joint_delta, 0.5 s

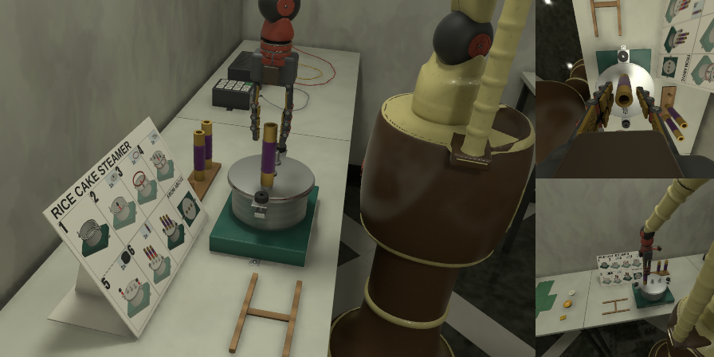R joints -35 -1 36 107 1 37 -63, 401 260 289, 0 1 -100, 99 11 0, 48. Torso joints 335. Base. Camera 141 1211 760, 22 -83 -51, -95 -30 6

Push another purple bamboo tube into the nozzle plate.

R500482484503499531501501
